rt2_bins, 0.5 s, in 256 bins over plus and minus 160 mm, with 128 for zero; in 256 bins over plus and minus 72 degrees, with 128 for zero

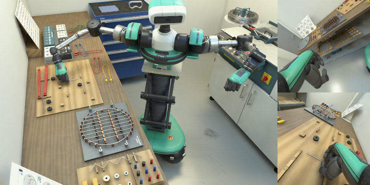R 269 -628 13, -10 18 -98, 85 53 1, 4, tips 18 33 106, 18 61 108, 6 43 74, -10 40 66, -21 39 59. L 370 420 195, 1 0 -100, -68 73 -1, 5, tips 18 -32 106, 18 -61 108, 6 -44 74, -10 -41 66, -22 -39 59. Base. Camera 1446 130 965, -76 -16 -63, -22 98 1

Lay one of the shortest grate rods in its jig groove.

0 128 128 120 128 128 128 246 128 128 128 128 128 128 128 128 128 128 128 128 128 128 128 128 128 128 128 128 128 240 128 128 128 128 128 128 128 128 128 128 128 128 128 128 128 128 128 128
